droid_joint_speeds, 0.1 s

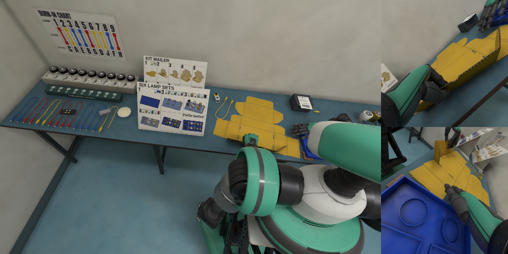R joints 49 38 -41 47 91 -83 -97, 522 -323 814, 0 -1 -100, 3 100 -1, 30, tips 55 104 74, 27 143 97, 5 153 102, -18 145 97, -40 123 85. L joints -13 14 -29 124 -19 -51 27, 399 56 846, 32 -6 -95, -93 20 -32, 0, tips 15 -37 124, 22 -49 125, 3 -50 124, -13 -48 122, -27 -48 109. Torso joints 313. Base. Camera -171 385 1746, 58 4 -82, 13 -99 5

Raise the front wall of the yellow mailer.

[0.00, 0.00, 0.00, 0.00, 0.00, 0.00, 0.00, 0.69, 0.000, 0.000, 0.000, 0.000, 0.000, 0.000, 0.000, 0.000, 0.000, 0.000, 0.000, 0.000, 0.000, 0.000, 0.000, -0.20, -0.04, -0.04, 0.15, -0.17, -0.10, 0.06, 1.00, 0.000, 0.000, 0.000, 0.000, 0.000, 0.000, 0.000, 0.000, 0.000, 0.000, 0.000, 0.000, 0.000, 0.000, 0.000, 0.000, 0.000, 0.000, 0.00]
